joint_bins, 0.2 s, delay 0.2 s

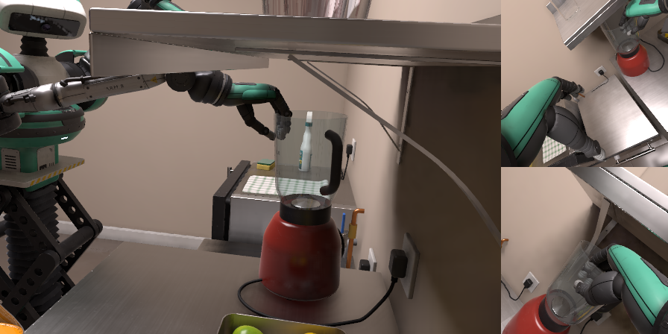R joints 88 52 -71 73 98 -36 -15, 692 -248 315, 46 27 -85, 74 41 53, 0, tips 21 42 122, 21 61 124, 4 51 124, -12 49 120, -26 58 109. L joints 142 18 -98 90 -77 86 -109, 430 -34 448, 0 0 -100, -100 0 0, 96, tips 15 12 123, 21 -106 124, 4 -106 125, -13 -107 122, -28 -104 102. Torso joints 344. Camera 762 -1054 448, -14 96 -24, 99 15 6

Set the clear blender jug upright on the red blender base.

121 132 134 134 132 142 121 103 125 115 129 129 143 128 128 138 128 129 138 130 127 140 128 128 128 128 127 128 128 128 255 128 128 128 128 128 128 128 128 128 128 128 128 128 128 128 128
